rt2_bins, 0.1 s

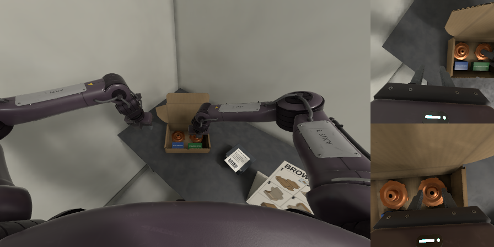R 549 -74 46, 34 0 -94, 0 -100 0, 47. L 501 202 186, 21 -3 -98, -7 -100 1, 40. Base. Head 0 53. Camera 133 0 707, 60 0 -80, 0 -100 0

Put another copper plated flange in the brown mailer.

0 126 123 147 128 128 135 161 129 131 131 124 125 109 163 128 128 128 128 128
